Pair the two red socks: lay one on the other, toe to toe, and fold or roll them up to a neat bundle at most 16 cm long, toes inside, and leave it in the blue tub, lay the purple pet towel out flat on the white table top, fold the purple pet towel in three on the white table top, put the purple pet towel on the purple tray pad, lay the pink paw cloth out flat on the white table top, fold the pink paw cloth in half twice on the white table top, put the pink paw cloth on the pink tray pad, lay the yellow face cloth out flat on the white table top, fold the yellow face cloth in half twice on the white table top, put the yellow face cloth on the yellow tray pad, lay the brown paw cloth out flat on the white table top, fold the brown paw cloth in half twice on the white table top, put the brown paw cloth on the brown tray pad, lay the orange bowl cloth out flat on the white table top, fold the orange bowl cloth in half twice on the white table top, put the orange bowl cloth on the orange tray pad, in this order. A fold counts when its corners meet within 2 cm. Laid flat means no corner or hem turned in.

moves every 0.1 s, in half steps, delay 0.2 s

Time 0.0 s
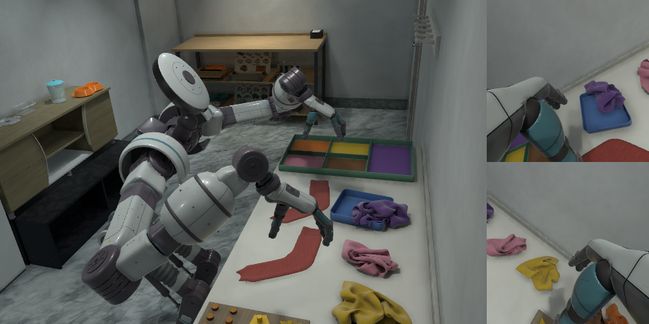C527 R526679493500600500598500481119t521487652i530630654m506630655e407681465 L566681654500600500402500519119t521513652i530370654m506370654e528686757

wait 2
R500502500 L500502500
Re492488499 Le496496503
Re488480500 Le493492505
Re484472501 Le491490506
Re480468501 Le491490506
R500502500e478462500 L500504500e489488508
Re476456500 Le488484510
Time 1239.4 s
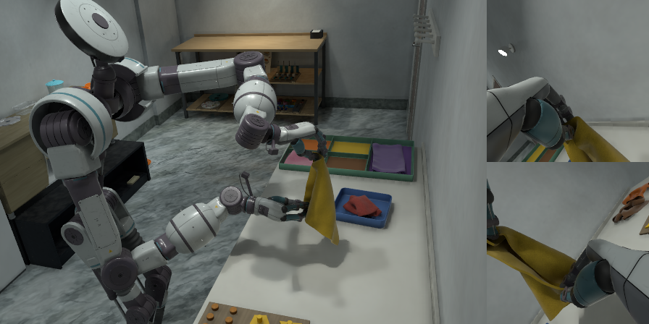C527 R538709572592519533534497406000t521547654i530562655m505561654e381735533 L550661574549585521422553467002t521449651i532427655m506426656e499612667

R496482464478482500500 L505508542498520502500
R495480462476480500500 L505510542499522504500
R496482464476480502500e504460398 L505514542501524504500
R498478468476480502500 L505510540500524502500
R499480470476480500500 L504510536498524502500e481494576
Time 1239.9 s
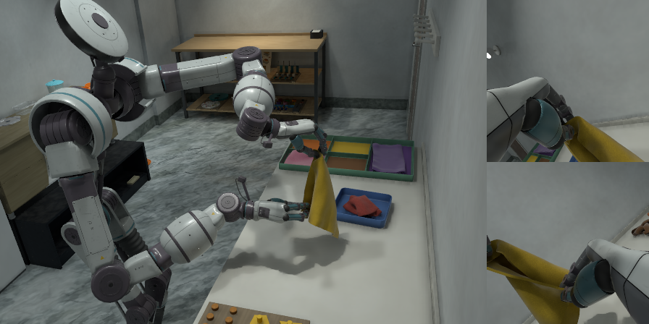C527 R537705564586527543549479415000t521548654i530562655m505561654e381727510 L551663584550586512416551483002t522449651i532426655m506427656e496611686

R499476474476480500500 L504510532498524502500
R499476480476480500500e515438410 L503512528499522504500
R501474482474480501500 L502514524499520504500
R503474483474480503500 L501514520500518502500
R503474485476480502500 L501518520500518502500
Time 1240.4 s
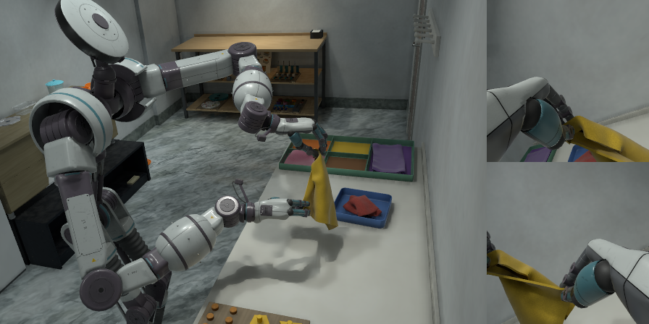C527 R537699558578538549562461432000t520548654i530562655m505561654e385713487 L552666591549587502413549500002t523449651i532426655m506427655e491610704

R504472487476480502500 L501518518498516502500
R502470489474480503500 L499518518498516502500
R504468489474480503500 L499518518500516502500
R504468489476480502500 L499518516500516502500e482502536
R504468489476480500500 L498518514498516502500
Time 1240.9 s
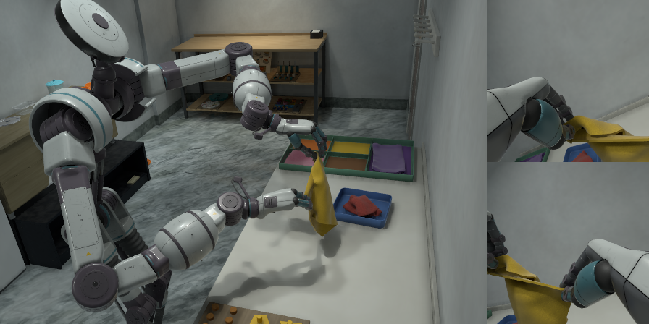C527 R537692555569551552573449454000t520549654i530562655m505561653e391695470 L552671596547588495413547513002t523449651i532426655m506428655e487613715

R506468489476480500500 L498518514498514502500
R506466491474480503500 L498520514500514502500
R507464493474480503500e532398452 L498520513500516500500
R507464495474480503500 L498518511498516502500
R507466495474478503500 L498518511498516502500
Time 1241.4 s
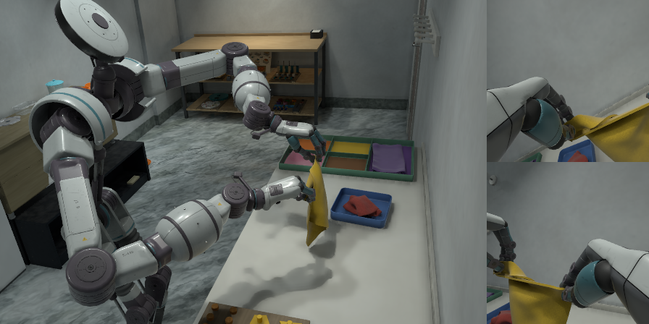C527 R538684554560563550579442479000t520549654i530562655m505561653e398673457 L551676598545589489415546525002t524449651i532426655m506428655e482614723

R508464497476478502500 L497514509500514502500e485498521
R508464497476480502500 L495516507500514502500i497523490
R510464498474480503500 L495514505500514502500t501475489
R510466498474480503500 L495520505500514502500
R510462498474480503500 L494516503500514502500
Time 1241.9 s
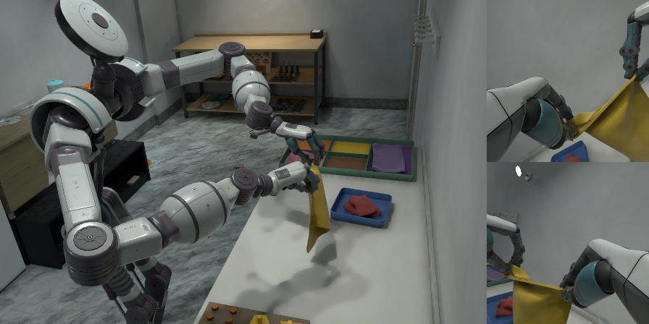C527 R540676553551574544580441507000t519549654i530562655m505561653e406649451 L549680599541590483418544537001t524449651i530426655m506428655e479615728

R508460501474480503500e528402495 L494514503500514502500
R509458503474480503500e529410501 L492512499500514502500
R509462505474480503500e532412507 L491514497500514502500
R511462506476480502500 L493512495500514502500
R511464506478482502500 L493510497500512502500
